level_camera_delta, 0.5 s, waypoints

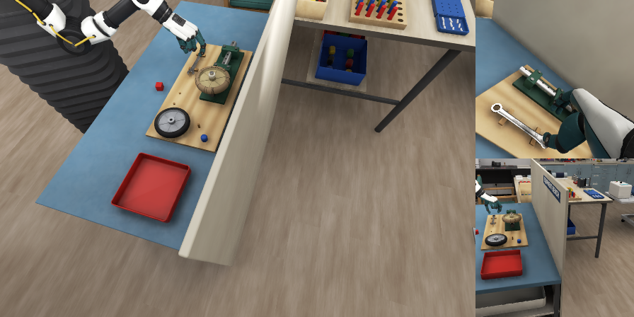R -181 547 740, 5 100 -1, 97 -6 -24, 44, tips 15 17 124, 23 76 125, 7 76 125, -10 40 66, -21 39 59. Base. Camera 647, -2 89 45, 100 2 0

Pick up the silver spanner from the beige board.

R493542532500505500499t500500500i500500500m500500500r500500500l500500500 B500500500
